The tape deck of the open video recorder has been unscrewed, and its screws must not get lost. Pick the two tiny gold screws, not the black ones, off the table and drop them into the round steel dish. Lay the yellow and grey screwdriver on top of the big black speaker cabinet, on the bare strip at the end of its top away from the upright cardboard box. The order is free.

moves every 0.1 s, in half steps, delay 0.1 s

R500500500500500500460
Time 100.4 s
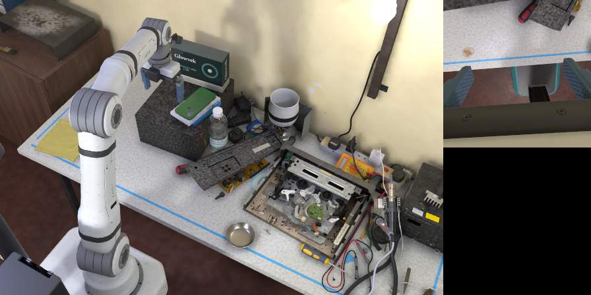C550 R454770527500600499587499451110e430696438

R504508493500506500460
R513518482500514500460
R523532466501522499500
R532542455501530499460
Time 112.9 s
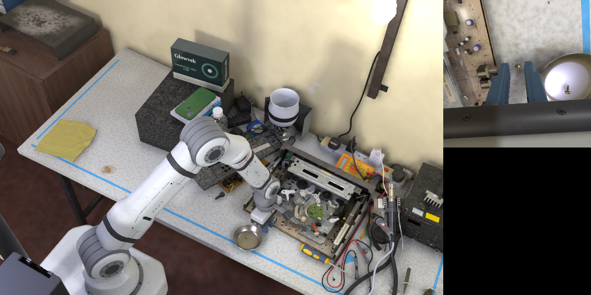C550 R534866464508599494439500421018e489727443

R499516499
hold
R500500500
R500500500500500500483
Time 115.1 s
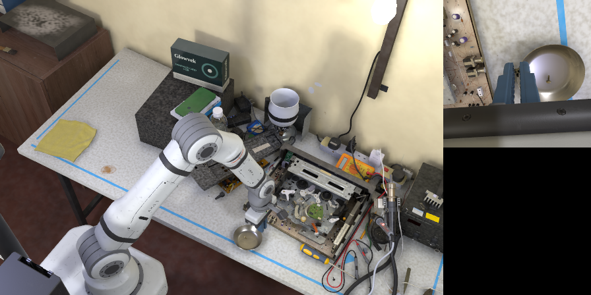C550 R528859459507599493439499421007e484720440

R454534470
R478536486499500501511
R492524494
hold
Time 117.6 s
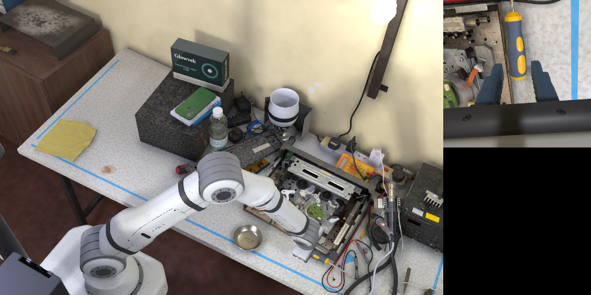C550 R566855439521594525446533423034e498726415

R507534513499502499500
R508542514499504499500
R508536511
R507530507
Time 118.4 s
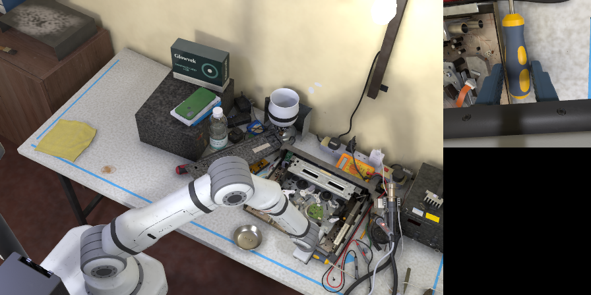C550 R569866443522594524445533423034e504734419

R499498499500500500467
hold
R500500500
hold
hold
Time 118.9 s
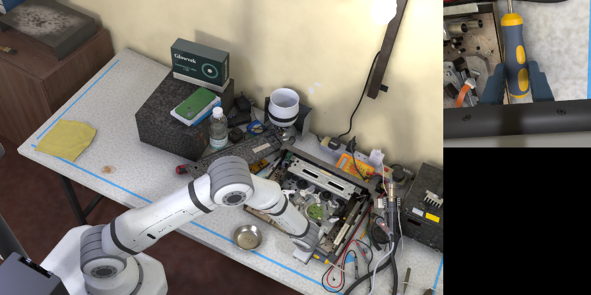C550 R569866443522594524445533423027e503734419

hold
R500498500
R496480499
R487460498
R479442501
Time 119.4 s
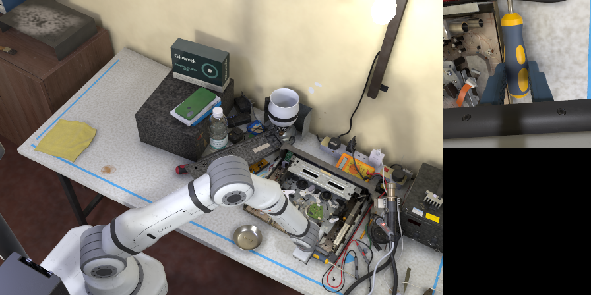C550 R568865443522595524445532423026e503733418

R473438504
R476448504
R483464503
R491482503
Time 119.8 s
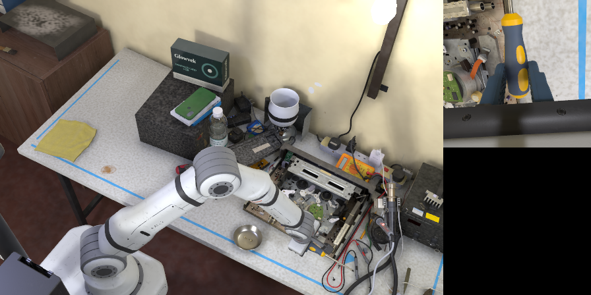C550 R564853443522594524445533423026e495723418

hold
hold
hold
R483488514
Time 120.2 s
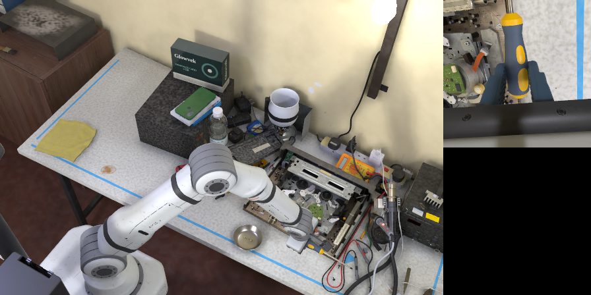C550 R562851443522595524445532423026e493721418

R461476532
R441464552
R431458561
R424456566
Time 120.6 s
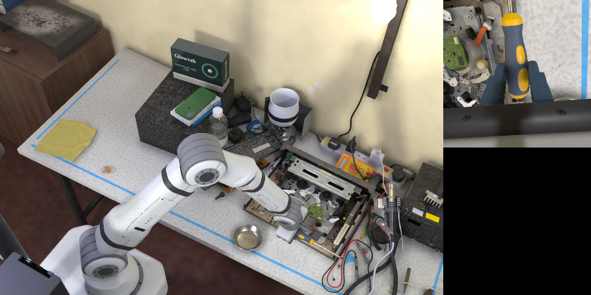C550 R553845451522594524445533423026e488716421

R421456568501502501500
R423456570
R423458570
R423460570
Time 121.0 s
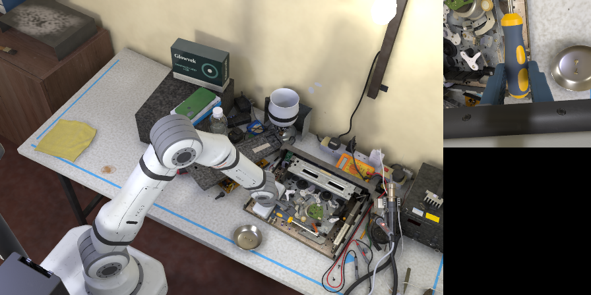C550 R534835467523594524444533424026e470705428

R423460570
R421462571
R420464573
R421468574
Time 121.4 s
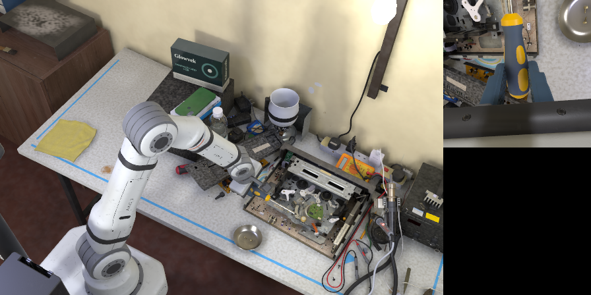C550 R519828480523594524444533424026e460701431

R421470574
R421470574501502501500
R420472575
R420474575
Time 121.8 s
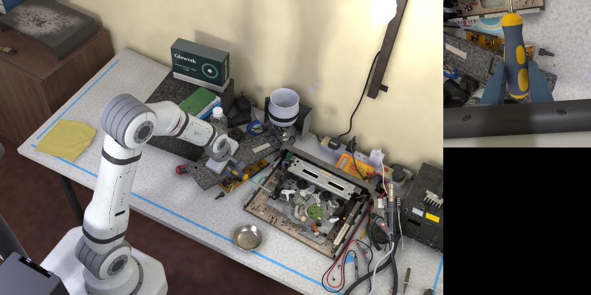C550 R502821495523594524443533424026e449698433

R420476575
R420478575
R421480577501500501500
R421484577
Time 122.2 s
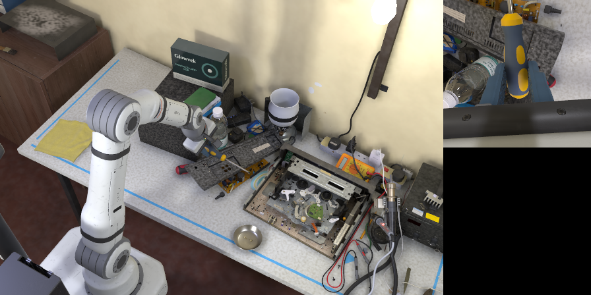C550 R485816511523594524443533424026e440697437

R420484578
R420486578501500501500
R420488578
R421490577
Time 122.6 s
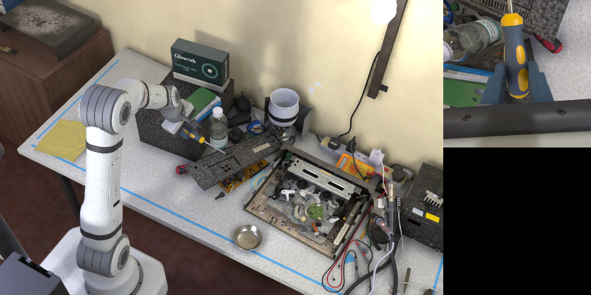C550 R468813528523594524443533425026e434698444

R421490577
R424492574501502501500
R430494568
R446496553
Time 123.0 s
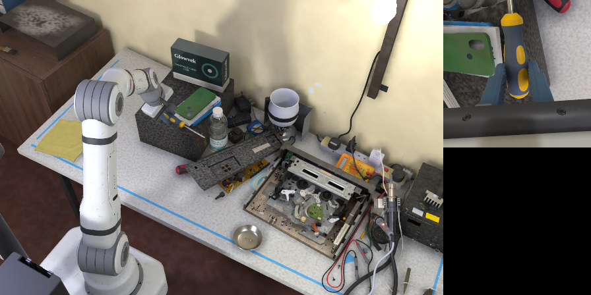C550 R451812544523594524442533425026e429702453

R463498536
R481498518
hold
hold
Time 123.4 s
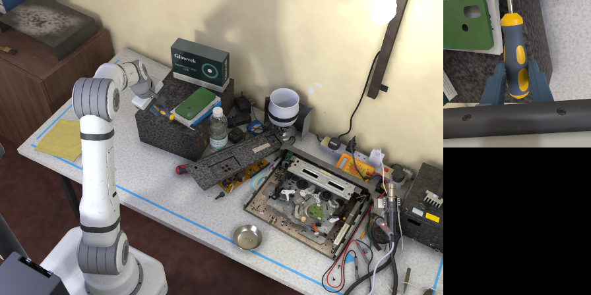C550 R444811550523594524442533425026e425705458

hold
hold
R488512520
R477526542
R467540563
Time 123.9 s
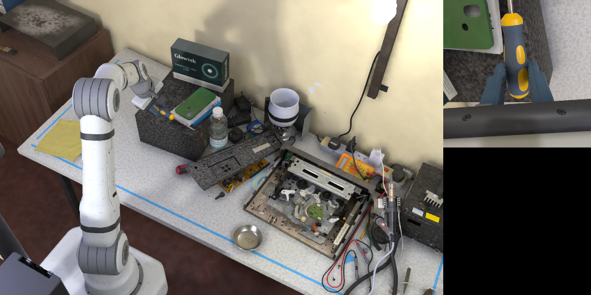C550 R443812552522594524442533425026e425706459

R464544572500502500500
R468548562500502500500
R477550545
R490542524
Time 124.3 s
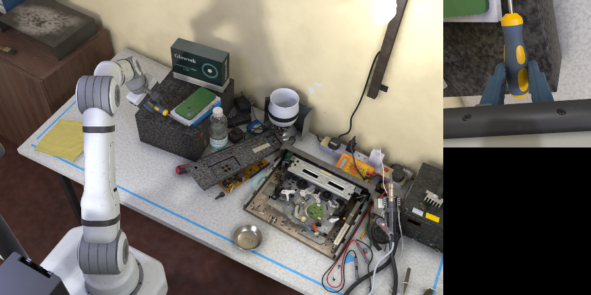C550 R436822565523595523441532426026e422716473

R497532508500500500510
R500516503500500500508
hold
hold
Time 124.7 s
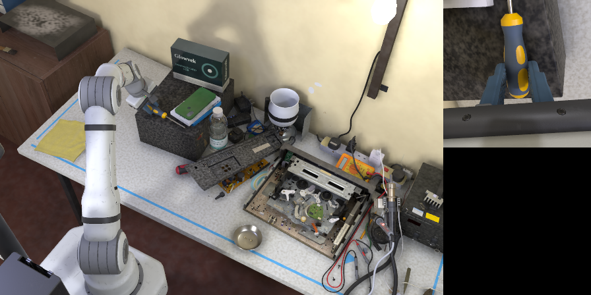C550 R435829568523595523441532426026e421721478

hold
hold
hold
R494478491
R489452483500500500536
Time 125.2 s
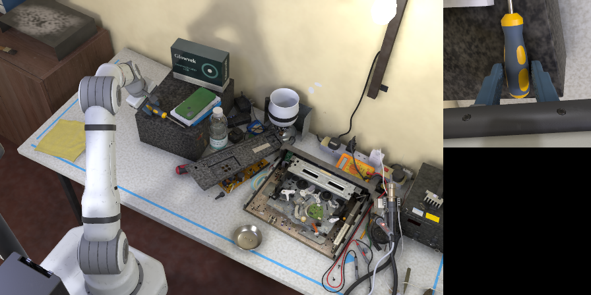C550 R435829568523595523441532426034e422721478

R485432470
R485426456
R488424448
R489428443
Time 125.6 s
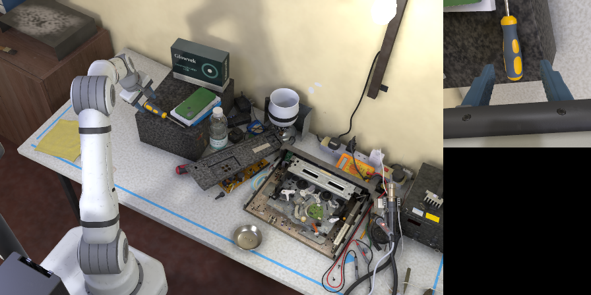C550 R432814561523594523441533426059e420713469

R492446455
R495464469
R497484486
R500494494
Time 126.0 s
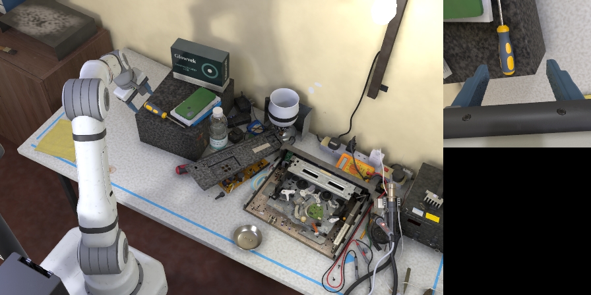C550 R431804553523594523441533426070e420705457

hold
R500500500
hold
hold
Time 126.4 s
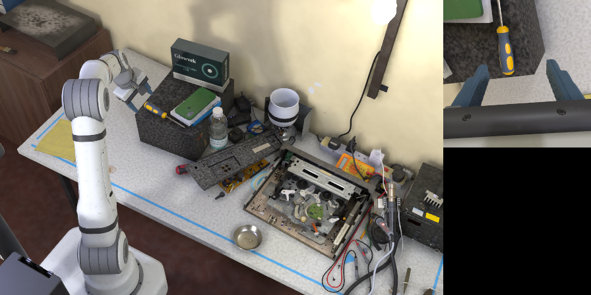C550 R431803552523595523441532426070e420704456

hold
hold
hold
hold
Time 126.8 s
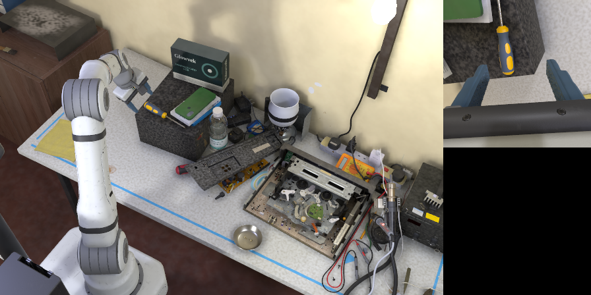C550 R430803552523595523441532426070e420704456

done
